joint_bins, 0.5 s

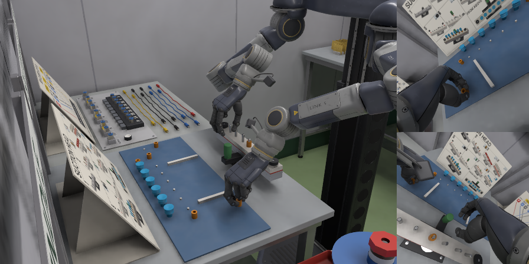R joints 20 53 -76 113 20 -105 68, 435 -27 128, 0 -1 -100, 100 0 0, 28, tips 15 26 124, 24 69 125, 6 68 125, -10 40 62, -21 39 56. L joints 45 87 -120 99 39 -48 83, 523 182 31, 0 -1 -100, -100 1 0, 6, tips 16 -35 124, 24 -54 125, 6 -59 126, -10 -42 56, -22 -42 52. Torso joints 620. Base. Camera 946 848 625, -38 -81 -45, -90 44 -3

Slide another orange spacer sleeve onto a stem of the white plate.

169 136 136 84 148 186 75 74 128 128 128 128 128 128 128 128 128 128 128 130 128 128 130 117 152 153 183 145 77 156 0 127 126 128 128 128 128 128 130 127 128 127 128 128 128 128 128 128 128 128
